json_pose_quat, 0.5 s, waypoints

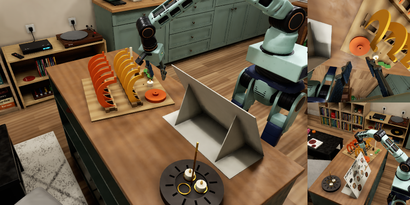R 516 -280 153, -33 -18 -92, 52 -85 -2, 53. Base. Camera 1099 568 716, -45 -68 -58, -83 55 0
{"arm": {"position": [0.516, -0.280, 0.153], "rotation": [0.044, 0.944, 0.267, -0.190], "gripper": 0.053}, "base": [0.000, 0.000, 0.000]}

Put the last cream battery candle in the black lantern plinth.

{"arm": {"position": [0.480, -0.379, 0.120], "rotation": [0.142, 0.783, 0.575, -0.189]}, "base": [0.000, 0.000, 0.001]}
